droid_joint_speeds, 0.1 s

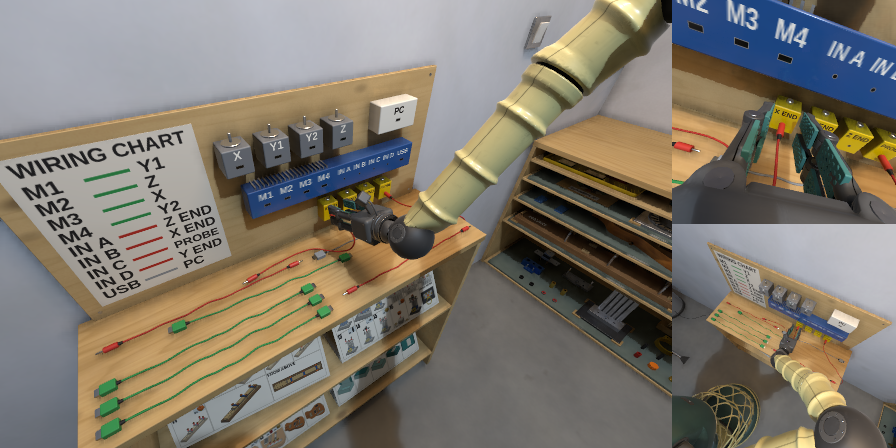R joints 132 32 14 128 -4 60 146, 774 -254 918, 94 4 -33, 5 -100 1, 36. Torso joints 579. Camera 278 96 1387, 64 -42 -64, -55 -84 1

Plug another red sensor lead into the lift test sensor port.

[0.35, -0.11, -0.21, 0.07, 0.25, -0.82, -0.12, 0.71, 0.014]
